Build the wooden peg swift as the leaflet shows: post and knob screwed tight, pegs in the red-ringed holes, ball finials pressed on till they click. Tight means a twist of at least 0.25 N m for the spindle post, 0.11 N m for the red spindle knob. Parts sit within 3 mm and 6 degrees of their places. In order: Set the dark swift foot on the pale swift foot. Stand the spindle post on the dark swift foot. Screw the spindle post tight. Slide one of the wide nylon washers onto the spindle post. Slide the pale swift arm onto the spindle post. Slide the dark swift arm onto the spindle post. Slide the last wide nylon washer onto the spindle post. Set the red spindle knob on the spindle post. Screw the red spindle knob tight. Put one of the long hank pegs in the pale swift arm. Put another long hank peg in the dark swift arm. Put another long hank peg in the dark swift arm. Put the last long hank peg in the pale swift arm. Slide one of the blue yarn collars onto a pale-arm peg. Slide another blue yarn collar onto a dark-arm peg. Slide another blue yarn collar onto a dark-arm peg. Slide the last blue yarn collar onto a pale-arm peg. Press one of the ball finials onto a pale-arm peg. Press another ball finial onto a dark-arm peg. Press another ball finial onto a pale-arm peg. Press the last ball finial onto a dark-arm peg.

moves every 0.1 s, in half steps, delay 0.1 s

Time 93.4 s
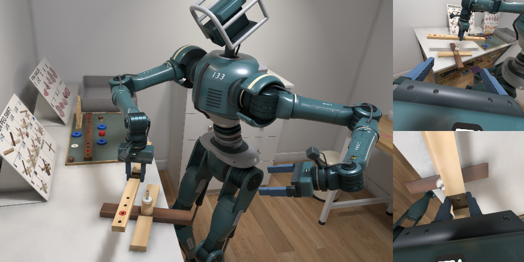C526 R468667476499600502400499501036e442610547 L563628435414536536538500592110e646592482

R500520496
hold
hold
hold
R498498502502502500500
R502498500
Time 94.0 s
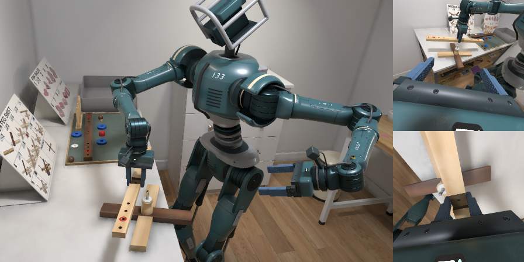C526 R468669476499600501400499501036e442611546 L563628435414536536538500592110e646592482

R521496492
R542496487
R550496484
R548498485500500498500
R529504491
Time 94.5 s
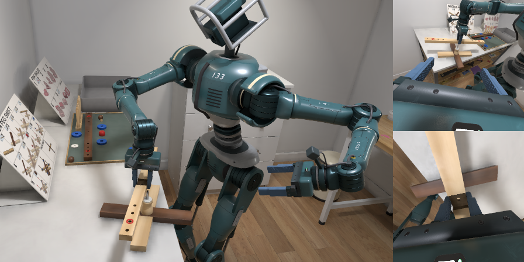C526 R476669473499600502400499502036e447611541 L563628435414536536538500592110e646592482

R510510497
R498508500
hold
hold
hold
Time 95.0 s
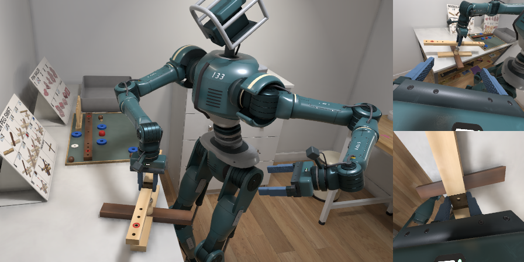C526 R479671472500600502400500502036e448612540 L563628435414536536538500592110e645592482

R500500502
R502502502500500502500
R502508502
R502510502
R500506502
R500502502
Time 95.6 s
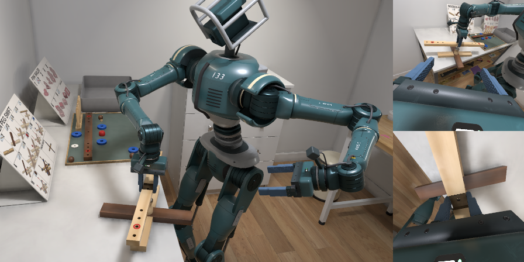C526 R479672473499600502400499502036e448613540 L563628435414536536538500592110e646592482

hold
hold
R498502500505500494500
R498506498509500489500
R498510498507500491500
R500510498
